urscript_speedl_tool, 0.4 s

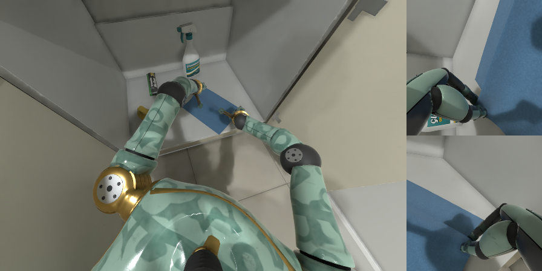R 137 540 395, -30 90 30, 66 -3 75, 0, tips 14 31 105, 14 43 105, 5 37 58. L -36 539 548, -36 87 33, -66 2 -75, 0, tips 12 -31 105, 14 -44 106, 5 -37 57. Camera 576, 0 88 47, 100 0 0

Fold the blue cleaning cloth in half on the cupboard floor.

speedl(in_tool([0.063, 0.069, -0.101, -0.16, 0.03, -0.45]), a=5) # right
rq_move(255) # right
set_thumb([0.000, 0.000, 0.000]) # right
set_index([0.000, 0.000, 0.000]) # right
set_middle([0.000, 0.000, -0.006]) # right
speedl(in_tool([-0.063, 0.010, -0.100, -0.02, -0.02, -0.36]), a=5) # left
rq_move(255) # left
set_thumb([0.000, 0.000, 0.000]) # left
set_index([0.000, 0.000, 0.000]) # left
set_middle([0.000, 0.000, -0.007]) # left
